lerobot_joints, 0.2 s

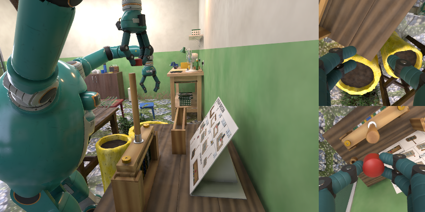R joints 147 77 -89 109 132 -102 26, 350 -188 482, 0 0 -100, 78 63 0, 20, tips 0 -19 145, 12 18 146, -12 18 146. L joints 107 84 -82 105 -74 88 -127, 464 304 284, 0 -1 -100, -99 -16 0, 45, tips 0 32 145, 12 -31 147, -12 -31 147. Torso joints 455. Base. Camera 290 -819 504, 19 94 -28, 98 -21 -6
{"right_j1.pos": 146.9, "right_j2.pos": 77.0, "right_j3.pos": -89.4, "right_j4.pos": 108.5, "right_j5.pos": 132.5, "right_j6.pos": -102.1, "right_j7.pos": 25.6, "right_grip.pos": 16, "right_thumb_x.pos": 0.0, "right_thumb_y.pos": -18.7, "right_thumb_z.pos": 144.6, "right_index_x.pos": 11.5, "right_index_y.pos": 18.4, "right_index_z.pos": 146.0, "right_middle_x.pos": -11.5, "right_middle_y.pos": 18.3, "right_middle_z.pos": 146.0, "left_j1.pos": 107.1, "left_j2.pos": 83.7, "left_j3.pos": -81.6, "left_j4.pos": 104.7, "left_j5.pos": -74.0, "left_j6.pos": 88.3, "left_j7.pos": -126.6, "left_grip.pos": 36, "left_thumb_x.pos": 0.0, "left_thumb_y.pos": 31.7, "left_thumb_z.pos": 145.4, "left_index_x.pos": 11.5, "left_index_y.pos": -30.5, "left_index_z.pos": 146.8, "left_middle_x.pos": -11.5, "left_middle_y.pos": -31.0, "left_middle_z.pos": 146.7, "t1.pos": 454.8, "forward.pos": 0.0, "left.pos": 0.0, "turn_left.pos": 0.0}

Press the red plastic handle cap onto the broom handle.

{"right_j1.pos": 147.0, "right_j2.pos": 76.5, "right_j3.pos": -89.2, "right_j4.pos": 109.0, "right_j5.pos": 133.0, "right_j6.pos": -101.6, "right_j7.pos": 26.9, "right_grip.pos": 4, "right_thumb_x.pos": 0.0, "right_thumb_y.pos": 4.8, "right_thumb_z.pos": 134.3, "right_index_x.pos": 11.5, "right_index_y.pos": -2.1, "right_index_z.pos": 137.3, "right_middle_x.pos": -11.5, "right_middle_y.pos": -2.2, "right_middle_z.pos": 137.3, "left_j1.pos": 107.1, "left_j2.pos": 83.7, "left_j3.pos": -81.7, "left_j4.pos": 104.7, "left_j5.pos": -74.0, "left_j6.pos": 88.2, "left_j7.pos": -126.6, "left_grip.pos": 36, "left_thumb_x.pos": 0.0, "left_thumb_y.pos": 32.1, "left_thumb_z.pos": 145.3, "left_index_x.pos": 11.5, "left_index_y.pos": -31.2, "left_index_z.pos": 146.7, "left_middle_x.pos": -11.5, "left_middle_y.pos": -31.0, "left_middle_z.pos": 146.7, "t1.pos": 454.8, "forward.pos": 0.0, "left.pos": 0.0, "turn_left.pos": 0.0}
